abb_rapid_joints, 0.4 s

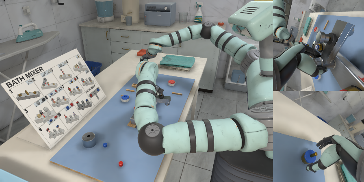R joints 118 66 -110 78 -124 72 -119, 697 -342 68, 0 0 -100, 80 -60 0, 61, tips 12 2 105, 20 76 106, 6 76 105. L joints 88 45 -50 101 104 -79 -3, 559 1 95, 32 0 -95, 0 100 0, 26, tips 14 -20 104, 20 -59 105, 6 -59 106. Torso joints 130. Base. Camera 264 759 587, 36 -79 -50, -92 -40 -3
T_ROB_R: MoveAbsJ [118.3,65.7,-110.5,77.8,-123.6,72.3,-119.2], vmax, fine, tool0;
T_ROB_R: g_MoveTo 61.1;
T_ROB_R: Set_thumb [12.2,2.5,104.9];
T_ROB_R: Set_index [19.9,76.2,105.7];
T_ROB_R: Set_middle [5.8,76.2,105.3];
T_ROB_L: MoveAbsJ [88.1,45.3,-50.0,101.1,103.7,-78.6,-2.6], vmax, fine, tool0;
T_ROB_L: g_MoveTo 26.3;
T_ROB_L: Set_thumb [13.9,-20.4,103.9];
T_ROB_L: Set_index [19.6,-59.3,105.5];
T_ROB_L: Set_middle [5.5,-59.4,105.6];
Set_torso [129.8];
Set_base [0.0,0.0,0.0];

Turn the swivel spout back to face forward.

T_ROB_R: MoveAbsJ [118.2,65.7,-110.5,77.8,-123.6,72.2,-119.1], vmax, fine, tool0;
T_ROB_R: g_MoveTo 61.5;
T_ROB_R: Set_thumb [12.2,2.8,104.9];
T_ROB_R: Set_index [19.9,75.8,105.6];
T_ROB_R: Set_middle [5.8,75.7,105.3];
T_ROB_L: MoveAbsJ [87.2,46.1,-49.7,104.5,99.3,-77.4,-1.7], vmax, fine, tool0;
T_ROB_L: g_MoveTo 11.6;
T_ROB_L: Set_thumb [12.2,-52.5,90.9];
T_ROB_L: Set_index [17.5,-39.6,99.4];
T_ROB_L: Set_middle [4.3,-40.6,98.3];
Set_base [0.1,0.0,0.0];
